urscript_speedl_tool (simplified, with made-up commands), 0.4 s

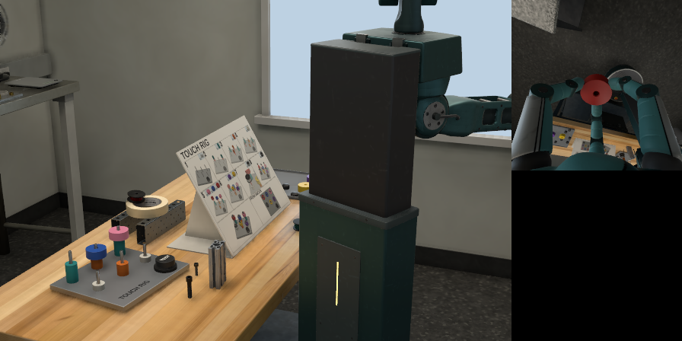R 842 450 1854, 0 100 -1, -52 -1 -85, 43, tips 0 -31 152, 25 15 153, -26 15 152. Base. Camera 780, 0 31 95, 100 1 0

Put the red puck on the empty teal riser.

speedl(in_tool([0.000, 0.000, 0.000, 0.00, 0.00, 0.00]), a=5)
rq_move(206)
set_thumb([0.000, 0.000, 0.000])
set_index([0.000, 0.000, 0.000])
set_middle([0.000, 0.000, 0.000])
set_base([-0.016, 0.001, -0.367])
